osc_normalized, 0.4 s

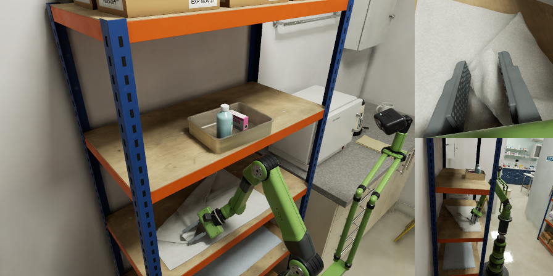R 400 182 978, 36 79 -50, 81 0 59, 34. Camera -253 595 1875, 67 -54 -50, -63 -78 -1

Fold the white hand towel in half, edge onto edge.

[-0.102, -0.100, 0.155, 0.000, 0.000, 0.000, 0.34]
